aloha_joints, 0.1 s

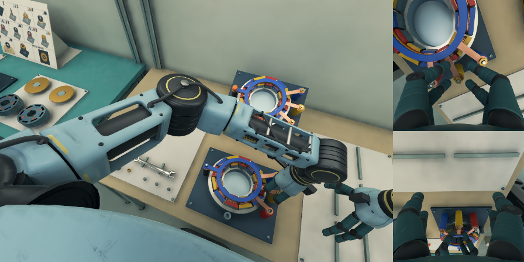R joints 81 86 -106 123 -92 60 36, 351 -291 987, 0 26 -97, -100 1 0, 112, tips 19 -66 132, 19 66 131, -19 66 131, -19 -66 131. L joints 77 -13 -102 74 77 -83 -118, 361 -136 979, 4 8 -100, 88 -48 0, 26, tips 19 21 131, 19 -21 131, -19 -21 131, -19 21 131. Torso joints 843. Base. Camera 119 23 1530, 51 21 -83, 38 -93 0
[1.338, -0.234, -1.773, 1.295, 1.347, -1.449, -2.062, 0.23, 0.019, 0.021, 0.131, 0.019, -0.021, 0.131, -0.019, -0.021, 0.131, -0.019, 0.021, 0.131, 1.407, 1.495, -1.851, 2.152, -1.614, 1.050, 0.622, 1.00, 0.019, -0.066, 0.132, 0.019, 0.066, 0.131, -0.019, 0.066, 0.131, -0.019, -0.066, 0.131, 0.843, 0.000, 0.000, 0.000]

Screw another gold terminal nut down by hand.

[1.299, -0.231, -1.735, 1.287, 1.352, -1.491, -1.482, 0.23, 0.019, 0.021, 0.131, 0.019, -0.021, 0.131, -0.019, -0.021, 0.131, -0.019, 0.021, 0.131, 1.407, 1.495, -1.851, 2.152, -1.614, 1.050, 0.622, 1.00, 0.019, -0.066, 0.132, 0.019, 0.066, 0.132, -0.019, 0.066, 0.132, -0.019, -0.067, 0.131, 0.843, 0.000, 0.000, 0.000]
